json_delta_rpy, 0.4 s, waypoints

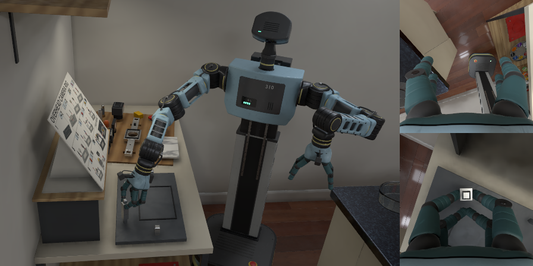R 680 -329 96, 27 -22 -94, -61 -80 1, 13, tips 19 -15 130, 19 14 130, -19 5 127, -19 -5 128. L 517 266 284, 0 0 -100, 0 -100 0, 112, tips 19 66 131, 19 -66 131, -19 -66 131, -19 66 131. Base. Camera 1672 181 978, -86 -24 -46, -31 95 9

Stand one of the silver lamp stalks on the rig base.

{"right": {"position": {"x": 0.3, "y": -0.6, "z": -8.3}, "grip": 0.00, "thumb": {"thumb_x": 0.0, "thumb_y": 23.1, "thumb_z": -11.1}, "index": {"index_x": 0.0, "index_y": -36.8, "index_z": -24.0}, "middle": {"middle_x": 0.0, "middle_y": -25.1, "middle_z": -18.4}, "ring": {"ring_x": 0.0, "ring_y": 26.2, "ring_z": -18.6}}, "left": {"position": {"x": 0.1, "y": 0.2, "z": -0.1}}}
